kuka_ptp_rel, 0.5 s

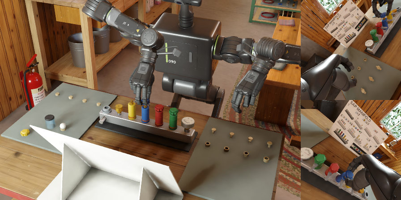R joints 140 17 -110 101 90 -71 84, 509 -2 149, 0 0 -100, 100 0 0, 25, tips 15 26 124, 23 65 125, 6 67 125, -10 43 56, -22 42 51. L joints 151 80 -114 115 101 -75 14, 440 336 163, 0 0 -100, -93 38 0, 29, tips 15 -25 124, 23 -68 125, 6 -69 125, -10 -40 66, -22 -39 60. Torso joints 181. Base. Camera 1540 442 896, -77 -32 -56, -38 92 0

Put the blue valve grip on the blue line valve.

R: PTP_REL {A1 -0.70, A2 0.29, A3 -0.22, A4 0.80, A5 -0.93, A6 0.80, A7 -0.09}
R: GRIP(9.1)
